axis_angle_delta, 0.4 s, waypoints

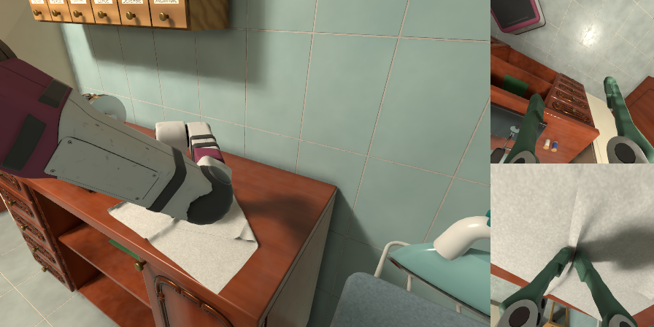R 335 -383 15, 1 2 -100, -44 -90 -2, 8. L 532 383 208, 0 0 -100, 0 100 0, 100. Camera -233 -418 465, 85 -20 -49, -23 -97 1

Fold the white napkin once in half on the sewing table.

right position: -0.3 -0.7 -0.3; rotation: 0.75 -0.67 -0.03 0.5; gripper: 0.3
left position: 0.0 -0.1 0.0
